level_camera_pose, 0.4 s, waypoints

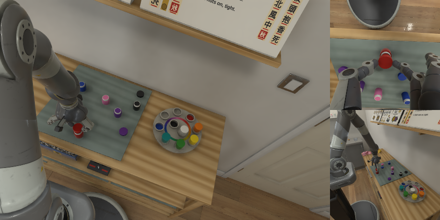R -227 838 424, 0 100 0, -95 0 31, 37, tips 0 -30 175, 30 110 168, 0 30 178, -30 110 168. Base. Camera 926, 16 82 54, 98 -19 0
R443709356500600500405500531037t500500500i500500500m500500500r500500500 B500500500

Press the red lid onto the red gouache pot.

R443711355500600500405500531023t500503499i500499500m500496499
